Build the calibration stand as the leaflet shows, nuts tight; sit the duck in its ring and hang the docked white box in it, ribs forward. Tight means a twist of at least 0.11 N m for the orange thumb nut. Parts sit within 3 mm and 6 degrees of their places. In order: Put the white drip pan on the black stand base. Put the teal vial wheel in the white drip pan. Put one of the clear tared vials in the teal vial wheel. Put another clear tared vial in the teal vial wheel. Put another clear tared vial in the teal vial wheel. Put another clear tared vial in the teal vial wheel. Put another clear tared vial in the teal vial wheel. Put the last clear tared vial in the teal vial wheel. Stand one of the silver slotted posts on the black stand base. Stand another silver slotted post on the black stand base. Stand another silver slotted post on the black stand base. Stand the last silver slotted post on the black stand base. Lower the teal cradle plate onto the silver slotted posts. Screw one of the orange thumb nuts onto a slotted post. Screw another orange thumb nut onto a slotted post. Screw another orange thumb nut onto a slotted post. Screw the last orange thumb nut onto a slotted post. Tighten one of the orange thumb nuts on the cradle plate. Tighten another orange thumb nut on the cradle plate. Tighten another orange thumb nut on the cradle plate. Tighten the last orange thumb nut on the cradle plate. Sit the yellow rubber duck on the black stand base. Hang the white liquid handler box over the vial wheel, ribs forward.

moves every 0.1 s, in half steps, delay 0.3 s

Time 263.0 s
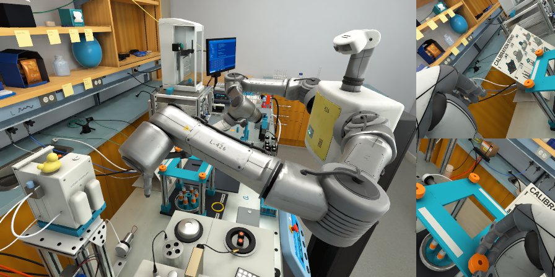C527 R509622455499600495400499500017t516534634i526569635m507565634r489547560e539570549 L458595377489597523544526414104t509510633i525388635m506387635r489387631e557562318

R502498501t499520494
R503500503502504500500t499520493
Rt499520493
Rt499520493
Rt499520493
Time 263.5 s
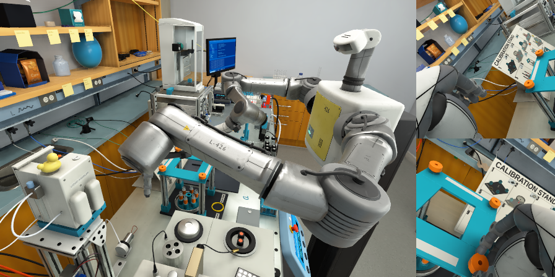C527 R510622455497600496407498536017t516534634i526569635m507565634r489547560e534566536 L458595377489597523544526414104t509510633i525388635m506387635r489387631e557562318

Rt499520493
Rt499520493 Lr500503500
Rt499520493 Lr499527500
Rt499520493 Li501500500r499558481
Rt498520493 Lr500560454
